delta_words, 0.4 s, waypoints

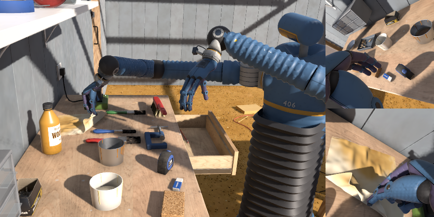R -292 524 1332, 12 99 -4, -94 13 33, 0, tips 16 38 144, 14 52 143, 6 37 76, -9 36 57. L 128 356 1042, 0 100 0, 64 0 77, 116, tips 15 27 139, 23 -111 142, 6 -111 142, -10 -112 137. Camera 742, 1 35 94, 100 -3 0

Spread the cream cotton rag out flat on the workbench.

R left 55 down 5 away 10 tipnear 4 cw 14 tipright 7 open 1t502532493i506470484m500499497r500500500 L left 1 up 1 tipaway 0
